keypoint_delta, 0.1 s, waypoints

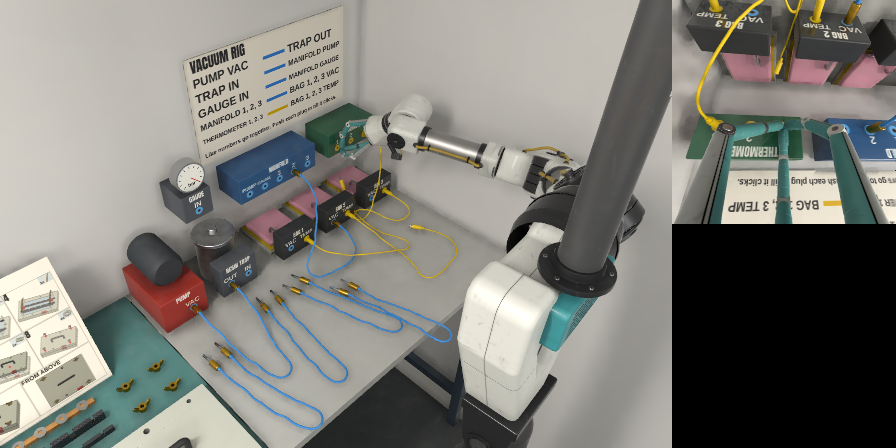R 20 899 1404, -57 66 49, -81 -37 -44, 1, tips 0 -8 198, 6 3 198, -5 2 198. Base. Camera 1101, 0 64 77, 100 0 0

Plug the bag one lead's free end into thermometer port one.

R501500499497498499504502503t500501500i500501500m500501501 B500500500
